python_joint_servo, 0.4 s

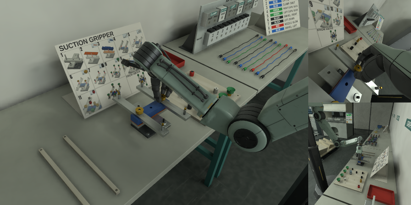R joints 56 25 86 -41 -106 74, 279 -535 107, -5 0 -100, -81 -58 4, 26, tips 19 33 149, 31 80 150, 8 77 150, -13 51 67. Torso joints 749. Base. Camera 611 143 669, -32 -71 -62, -93 36 6
arm.servo_j([0.981, 0.435, 1.496, -0.723, -1.849, 1.294])
arm.gripper.move(0.026)
arm.move_thumb(0.019, 0.033, 0.149)
arm.move_index(0.031, 0.080, 0.150)
arm.move_middle(0.008, 0.077, 0.150)
arm.move_ring(-0.013, 0.051, 0.067)
torso.move(0.749)
base.move(0.000, 0.000, 0.000)

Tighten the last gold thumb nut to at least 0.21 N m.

arm.servo_j([0.990, 0.374, 1.591, -0.690, -1.758, 1.131])
arm.gripper.move(0.032)
arm.move_thumb(0.019, 0.031, 0.148)
arm.move_index(0.031, 0.082, 0.150)
arm.move_middle(0.008, 0.081, 0.150)
arm.move_ring(-0.013, 0.049, 0.074)
